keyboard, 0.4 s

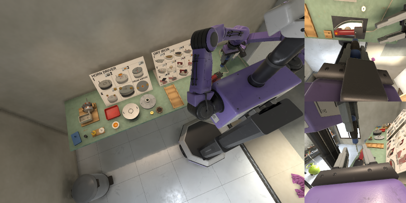R 485 867 745, -67 6 -74, -74 0 68, 43. L 422 816 677, -1 100 1, 97 0 24, 29. Base. Camera 1108, -8 90 43, 100 9 0

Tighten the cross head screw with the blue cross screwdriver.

L> d1 f10 x5
